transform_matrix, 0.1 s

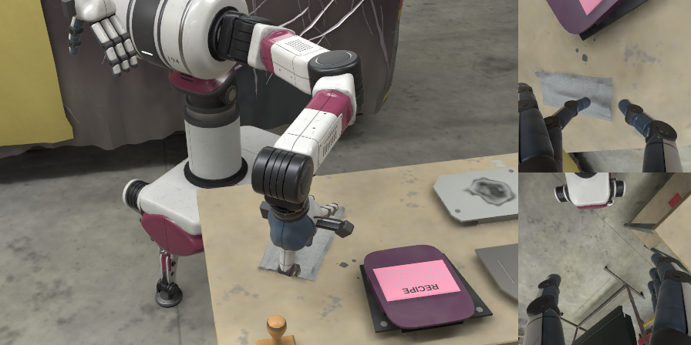R 454 78 273, 0 0 -100, 0 100 0, 126, tips 0 -75 145, 23 74 147, 0 74 147, -23 74 147. L 530 616 70, -33 -5 -94, 93 16 -34, 40, tips 0 30 145, 23 -100 131, 0 -28 147, -23 -103 129. Camera 1199 1019 800, -66 -48 -58, -58 82 -2
right matrix: -1.000 -0.001 0.001 0.454 -0.001 1.000 0.001 0.078 -0.001 0.001 -1.000 0.273; gripper: 0.126; thumb: 0.000 -0.075 0.145; index: 0.023 0.074 0.147; middle: 0.000 0.074 0.147; ring: -0.023 0.074 0.147
left matrix: -0.166 0.928 -0.334 0.530 0.986 0.157 -0.055 0.616 0.001 -0.339 -0.941 0.070; gripper: 0.040; thumb: 0.000 0.030 0.145; index: 0.023 -0.100 0.131; middle: 0.000 -0.028 0.147; ring: -0.023 -0.103 0.129

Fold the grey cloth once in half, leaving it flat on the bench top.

right matrix: -1.000 -0.001 0.001 0.454 -0.001 1.000 0.000 0.078 -0.001 0.000 -1.000 0.273
left matrix: -0.156 0.955 -0.253 0.511 0.988 0.149 -0.048 0.603 -0.008 -0.257 -0.966 0.089; gripper: 0.073; thumb: 0.000 0.050 0.145; index: 0.023 -0.103 0.129; middle: 0.000 -0.047 0.147
